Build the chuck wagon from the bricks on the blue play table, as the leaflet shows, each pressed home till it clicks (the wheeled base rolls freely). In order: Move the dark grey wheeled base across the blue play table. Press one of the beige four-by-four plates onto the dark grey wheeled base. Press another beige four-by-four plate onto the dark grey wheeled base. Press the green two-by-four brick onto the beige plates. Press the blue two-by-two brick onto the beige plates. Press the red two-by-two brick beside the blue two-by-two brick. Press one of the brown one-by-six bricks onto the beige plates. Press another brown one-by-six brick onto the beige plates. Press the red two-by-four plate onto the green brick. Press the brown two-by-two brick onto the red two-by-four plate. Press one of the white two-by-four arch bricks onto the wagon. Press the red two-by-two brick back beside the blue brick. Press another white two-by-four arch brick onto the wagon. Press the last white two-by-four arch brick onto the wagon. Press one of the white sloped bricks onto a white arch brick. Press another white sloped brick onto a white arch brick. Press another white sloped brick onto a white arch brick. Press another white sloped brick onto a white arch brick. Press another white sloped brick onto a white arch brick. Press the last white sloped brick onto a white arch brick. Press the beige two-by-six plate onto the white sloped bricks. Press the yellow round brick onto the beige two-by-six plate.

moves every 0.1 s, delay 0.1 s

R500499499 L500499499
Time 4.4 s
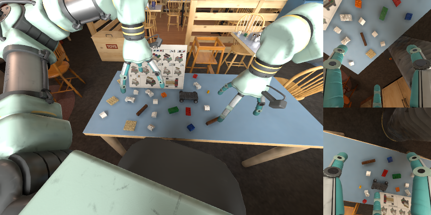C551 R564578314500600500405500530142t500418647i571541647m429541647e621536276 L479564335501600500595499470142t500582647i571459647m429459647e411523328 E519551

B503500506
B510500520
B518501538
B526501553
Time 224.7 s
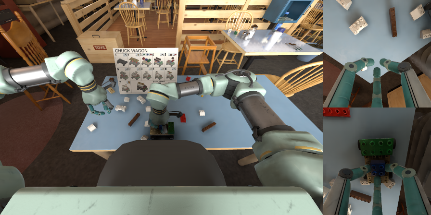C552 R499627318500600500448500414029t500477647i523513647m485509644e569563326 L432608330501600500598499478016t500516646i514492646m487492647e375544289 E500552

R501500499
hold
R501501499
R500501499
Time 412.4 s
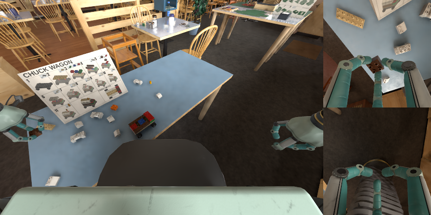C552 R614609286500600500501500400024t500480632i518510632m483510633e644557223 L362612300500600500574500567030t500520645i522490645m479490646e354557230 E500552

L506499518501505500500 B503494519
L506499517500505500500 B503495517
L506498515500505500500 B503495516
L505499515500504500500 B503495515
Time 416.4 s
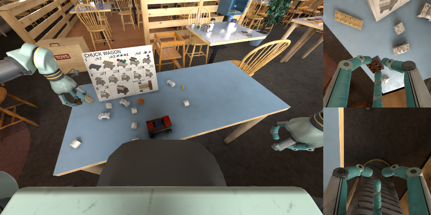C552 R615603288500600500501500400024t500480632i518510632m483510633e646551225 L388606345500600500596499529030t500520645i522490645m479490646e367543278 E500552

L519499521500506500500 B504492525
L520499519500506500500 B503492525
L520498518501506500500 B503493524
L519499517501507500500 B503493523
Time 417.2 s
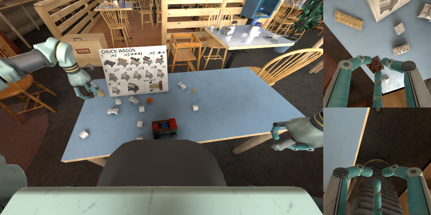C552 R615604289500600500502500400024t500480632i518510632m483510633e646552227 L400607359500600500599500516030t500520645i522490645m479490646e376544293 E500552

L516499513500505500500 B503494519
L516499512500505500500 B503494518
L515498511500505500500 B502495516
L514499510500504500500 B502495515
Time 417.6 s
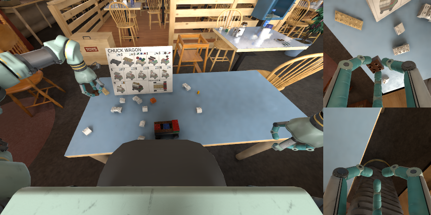C552 R614606292500600500501500400024t500480632i518510632m483510633e645554229 L405609368500600500600500510030t500520645i522490645m479490646e380545302 E500552

L512499508501504500500 B502496514
L511499508501503500500 B502496512
L510499507501503500500 B501497510
L509498506500503500500 B501497509
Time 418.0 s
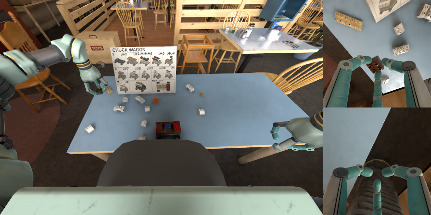C552 R614605290500600500500500400024t500480632i518510632m483510633e645553226 L410608370500600500600500504030t500520645i522490645m479490646e384544304 E500552

L508498504 B501498508
L506499503500502500500 B501498506
L505499503 B501498505
hold
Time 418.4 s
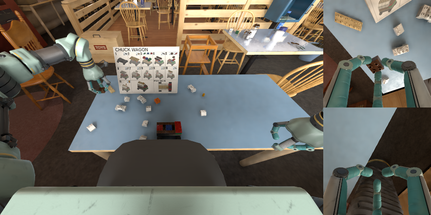C552 R615605289500600500500500400024t500480632i518510632m483510633e645553226 L413608372500600500600500502030t500520645i522490645m479490646e386544307 E500552

hold
hold
hold
hold
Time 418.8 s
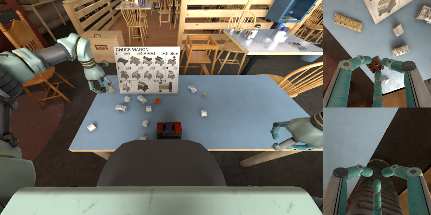C552 R615605289500600500500500400024t500480632i518510632m483510633e645553226 L414608373500600500600500501030t500520645i522490645m479490646e387544307 E500552

hold
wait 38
L506499496
L514499492
L525499486500497500500
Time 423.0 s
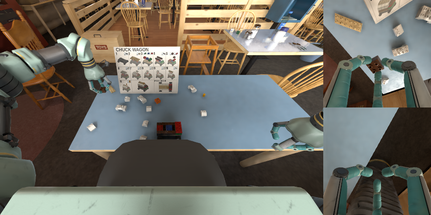C552 R615605289500600500500500400024t500480632i518510632m483510633e645553226 L414608373500600500600500501030t500520645i522490645m479490646e387544307 E500552

L534499481500494500500
L542499477500488500500
L547499475500482500500
L551499473500478500500
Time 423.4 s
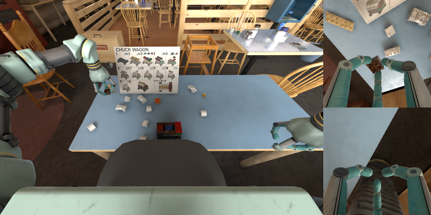C552 R615605289500600500500500400024t500480632i518510632m483510633e645553226 L424608368500600500600500506030t500520645i522490645m479490646e387544307 E500552

L553500472500477500500
L554499472500476500500
L554499472500476500500
L554499472500476500500
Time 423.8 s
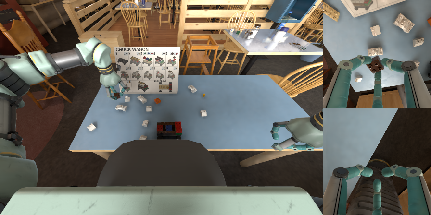C552 R615605289500600500500500400024t500480632i518510632m483510633e645553226 L440608360499600500596501529030t500520645i522490645m479490646e390545310 E500552

L554499472499476500500
L553499472499476500500
L553498472499476500500
L553498473500476500500
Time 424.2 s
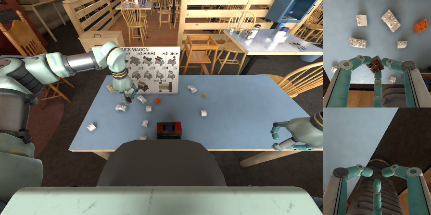C552 R615605289500600500500500400024t500480632i518510632m483510633e645553226 L457608351499600500585501553030t500520645i522490645m479490646e397547315 E500552

L553499473500476500500
L552500473500476500500
L552500472500476500500e541515517
L552499472499476500500
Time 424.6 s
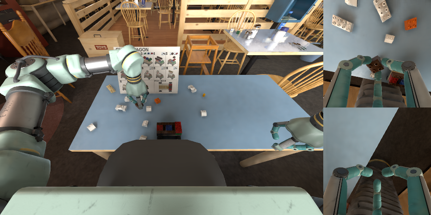C552 R614605289500600500500500400024t500480632i518510632m483510633e645553226 L473608343498600499568501573030t500520645i522490645m479490646e408550321 E500552

L552499472499475500500
L552499472499475500500
L551500472500476500500
L551500472500476500500
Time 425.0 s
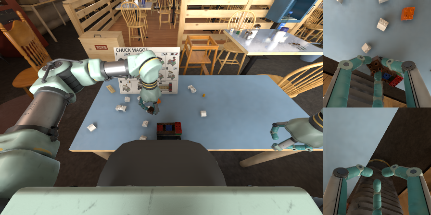C552 R614606289500600500500500400024t500480632i518510632m483510633e645553226 L490609335498600498547502588030t500520645i522490645m479490646e422555325 E500552

L552499472500476500500
L552499472500476500500
L551501472499476500500e554517502
L546507475500479500500
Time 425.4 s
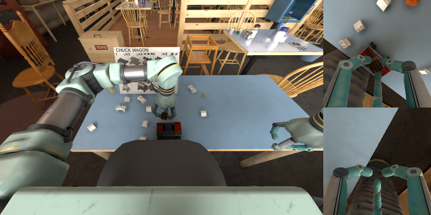C551 R613605288500600500500500400024t500480632i518510632m483510633e644552225 L505608326499600498522503597030t500520645i522490645m479490646e436558327 E500552

L538514479500483500500
L525519486
L513521492500495499500
L505516496
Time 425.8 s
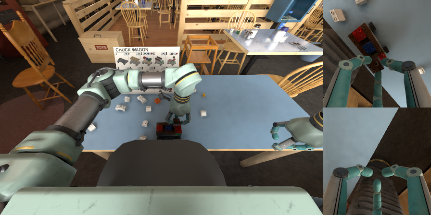C551 R613604289500600500500500400024t500480632i518510632m483510633e644552226 L518611319498600497502503600030t500520645i522490645m479490646e450563327 E500552

hold
hold
L499500499500500500500
hold
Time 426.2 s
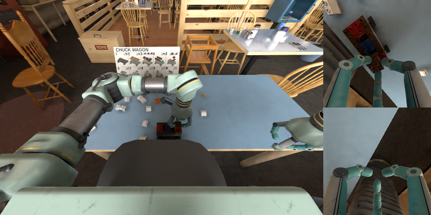C551 R613604289500600500500500400024t500480632i518510632m483510633e644552226 L520616318499600497501503600030t500520645i522490645m479490646e451567326 E500552

hold
hold
hold
L498498499
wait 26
L500500499
L501500499
L502501500
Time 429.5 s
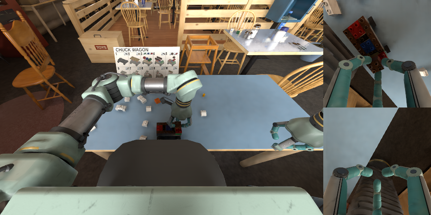C551 R613604289500600500500500400024t500480632i518510632m483510633e644552226 L519616318499600497501503600030t500520645i522490645m479490646e450567326 E500552

L501502500
hold
hold
hold
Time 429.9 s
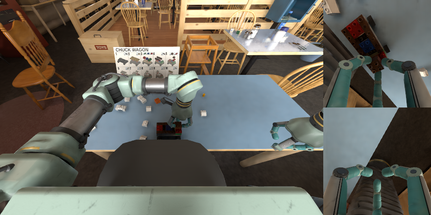C551 R613604289500600500500500400024t500480632i518510632m483510633e644552226 L520616318499600497501503600030t500520645i522490645m479490646e451567326 E500552

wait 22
L500499499
L501500499
hold
hold
hold
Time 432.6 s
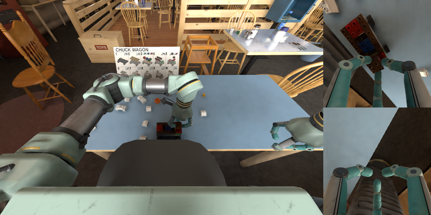C551 R613604289500600500500500400024t500480632i518510632m483510633e644552226 L520617318499600497501503600030t500520645i522490645m479490646e451567326 E500552

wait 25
L499499499
hold
L499500499
hold
hold
hold
L498500499
hold
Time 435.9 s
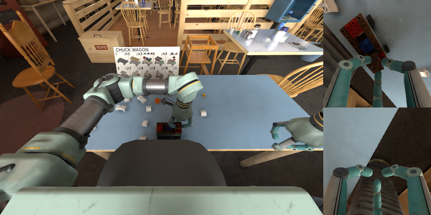C551 R613604289500600500500500400024t500480632i518510632m483510633e644552226 L520617318499600497501503600030t500520645i522490645m479490646e451568326 E500552

hold
L499500499
hold
L500501499
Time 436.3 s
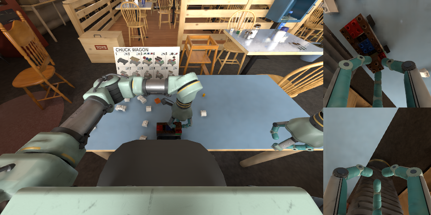C551 R613604289500600500500500400024t500480632i518510632m483510633e644552226 L520617318499600497501503600030t500520645i522490645m479490646e451568326 E500552

hold
hold
L499501499
Li494501499
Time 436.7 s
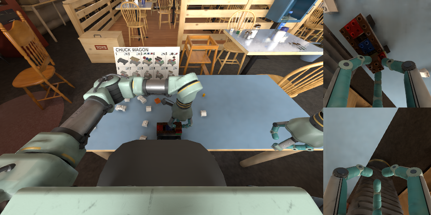C551 R613604289500600500500500400024t500480632i518510632m483510633e644552226 L520618318499600497501503600029t500520645i522490645m479491645e451568326 E500552

hold
L499499499
hold
hold
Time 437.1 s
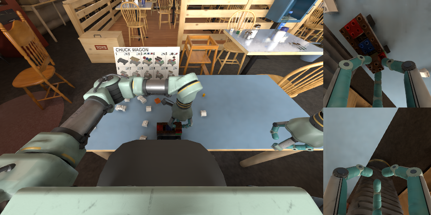C551 R613604289500600500500500400024t500480632i518510632m483510633e644552226 L520618318499600497501503600029t500520645i522490645m479491645e451568326 E500552

hold
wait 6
L499500499t500496498i489504496m511504496
L499501499t500490496i482508492m518508492
L499502499t500489495i480509490m520509490
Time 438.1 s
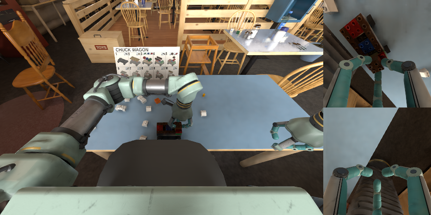C551 R613604289500600500500500400024t500480632i518510632m483510633e644552226 L520618318499600497501503600027t500519644i522490645m479491645e451568326 E500552

L499503500t500491496i480508490
L499504500
L498505500m520507491
L498506499
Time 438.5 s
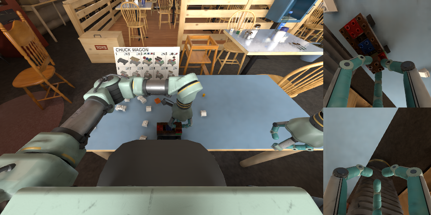C551 R613604289500600500500500400024t500480632i518510632m483510633e644552226 L521618318499600497501503600025t500517643i521491645m480492645e451568326 E500552

L498507499
L499508500
L499509500
L499510500
